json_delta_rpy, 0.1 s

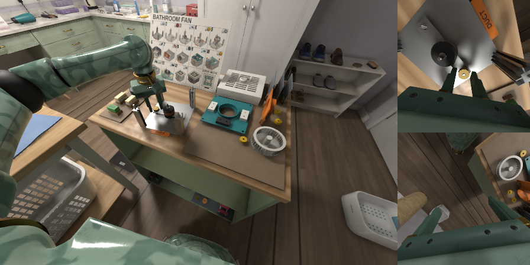R 418 -359 1114, 0 0 -100, 50 87 0, 110. L 561 300 897, 0 0 -100, -62 78 0, 32. Base. Head 14 51. Camera 186 19 1261, 61 16 -78, 25 -97 0

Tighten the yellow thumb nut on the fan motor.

{"left": {"position": {"x": -0.3, "y": -0.2, "z": -0.3}, "rotation": {"roll": 0.0, "pitch": 0.0, "yaw": 10.8}}}
